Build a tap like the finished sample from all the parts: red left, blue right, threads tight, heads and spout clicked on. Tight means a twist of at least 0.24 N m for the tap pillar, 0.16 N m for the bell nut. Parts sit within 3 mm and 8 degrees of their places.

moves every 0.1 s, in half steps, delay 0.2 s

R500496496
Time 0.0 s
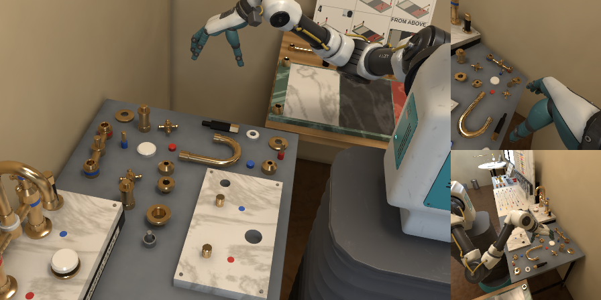C544 R508668510500600500402501518096t515488623i521606624m504606625r487607622l472604602e598664512

hold
Ri501500500r500489501l500498501
Ri502500500m501500500r500458494l502476507
Rm502500500r502436467l506446496
Rr503448447l507438468
Ri501500500r502476454l504461454
Rr501496475l502487462
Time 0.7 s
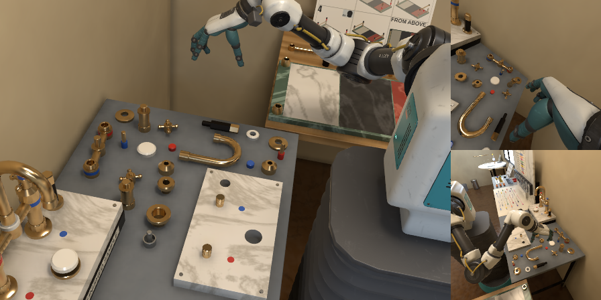C544 R508668510501600500402501518096t515488623i522605624m504606625r487579621l473591608e598664512

Rr500500493l500501484
Rl501500495
R498498498r500500498
R498500498l501500498e508494500
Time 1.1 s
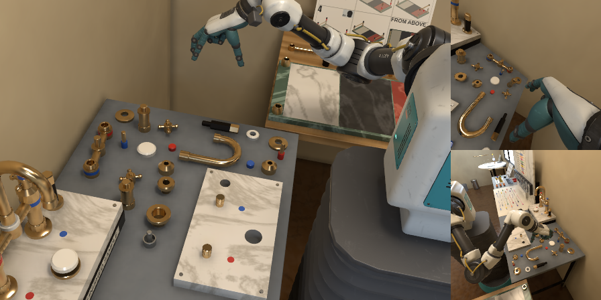C544 R508668510501600500402501518096t515488623i524605624m506606625r490540569l478539563e598664512

Re510488496
Rl500500499e514484492
Re516482488
Re516480486
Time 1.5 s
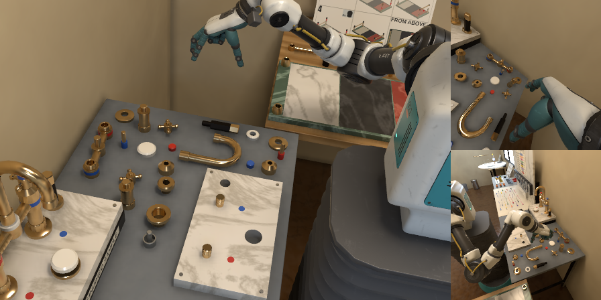C544 R507668510501600500402501518096t515488623i524605624m506606625r490540566l479539560e598663511

Re516478484
Re516478484
R500498496e516476484
Re514478486
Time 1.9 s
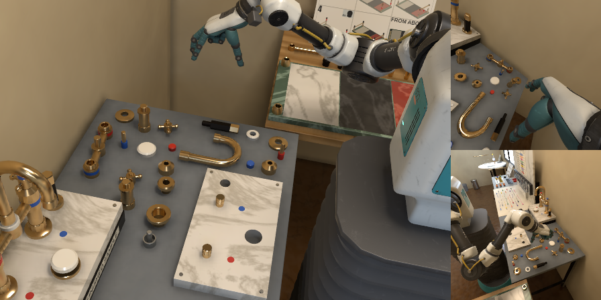C544 R507668510500600500402500518096t515488623i524605624m506606625r490540566l479539560e600660508

Re512480488
Re510484492
R500496498
hold
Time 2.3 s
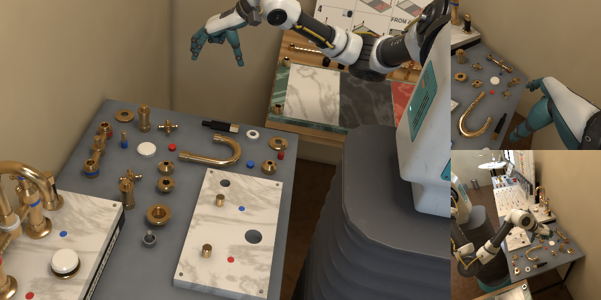C544 R507668510501600500402501518096t515488623i524605624m506606625r490540566l479539560e602657504

R500498498
hold
hold
hold
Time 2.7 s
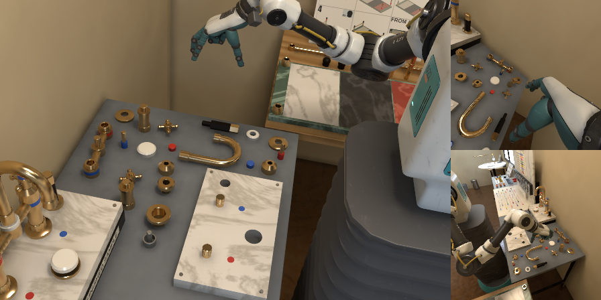C544 R508668510501600500402501518096t515488623i524605624m506606625r490540566l479539560e603656503

R504504496500502500500t500510501i500486501m500489500
R510516496500506500500t500512501i500485501m500488500
R522534496500510500500t500513501m500488500
R532548496502514500500t500505500m500495500
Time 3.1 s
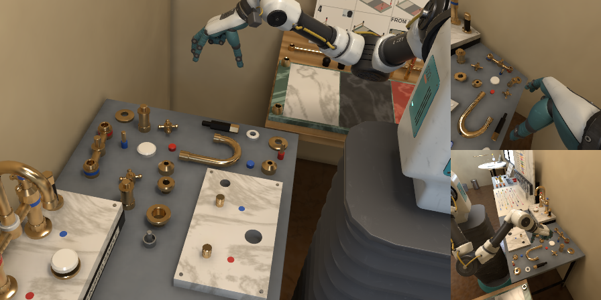C544 R508669510500600500402501518096t515490624i524602625m506604625r490540566l479539560e603656503

R544564494502520500500t500502500m500499500
R548574494500522500500t500506500i500497500m500497500r500501499l500500499
R546572492500522500500t500501500i500501500m501500500r500501500l501500500
R538564494500518500500t500505500i500498500m500497500
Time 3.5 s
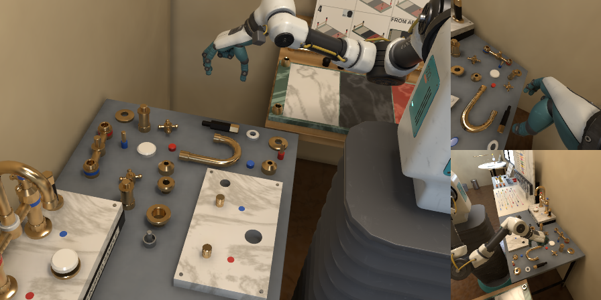C544 R515680509501600500404501530076t515501624i524590625m506593625r490540566l479539560e612658502

R526546494500514500500t500499500i500502500m500499500r500500501
R516530496502508500500t500499500i500501500m500499500
R506514498
hold
